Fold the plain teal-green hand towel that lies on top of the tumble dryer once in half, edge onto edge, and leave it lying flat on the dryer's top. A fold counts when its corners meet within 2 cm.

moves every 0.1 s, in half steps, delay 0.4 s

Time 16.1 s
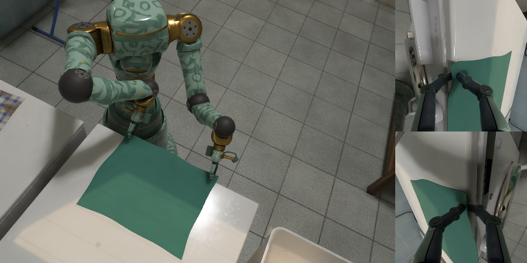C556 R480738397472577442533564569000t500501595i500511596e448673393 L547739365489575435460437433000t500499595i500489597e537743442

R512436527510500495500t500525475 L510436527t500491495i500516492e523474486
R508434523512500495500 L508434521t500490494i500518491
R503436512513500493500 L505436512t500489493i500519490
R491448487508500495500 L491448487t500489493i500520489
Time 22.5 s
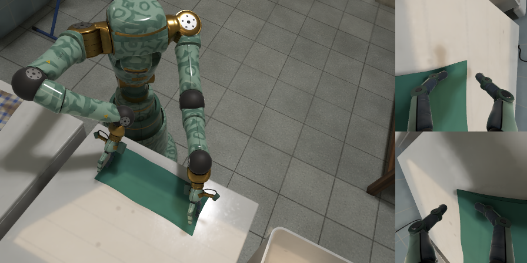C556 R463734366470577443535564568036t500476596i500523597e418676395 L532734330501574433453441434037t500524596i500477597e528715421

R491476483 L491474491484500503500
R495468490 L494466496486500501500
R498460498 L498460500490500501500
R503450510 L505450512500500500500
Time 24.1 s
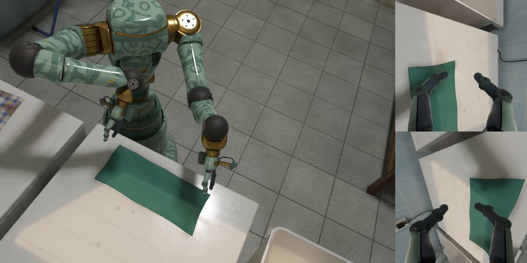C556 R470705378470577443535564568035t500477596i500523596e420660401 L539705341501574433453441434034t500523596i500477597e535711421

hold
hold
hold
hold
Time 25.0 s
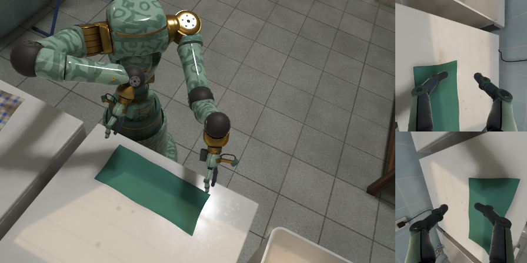C556 R470705378470577443535564568035t500477596i500523596e421660401 L539705342501574433453441434034t500523596i500477597e535711421

done
